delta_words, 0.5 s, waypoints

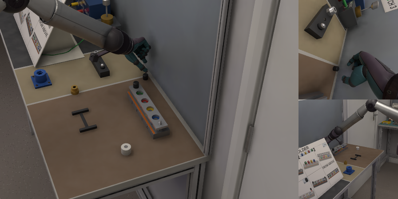R -6 956 1349, 57 82 2, -2 -1 100, 23, tips 15 20 124, 15 74 125, 7 44 75, -10 40 66, -22 39 60. Base. Camera 1021, 1 64 77, 100 -1 0

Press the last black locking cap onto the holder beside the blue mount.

R right 1 down 3 away 4 ccw 2 tipright 1 open 1t500500500i500500500m500500500r500500500l500500500 B500500500
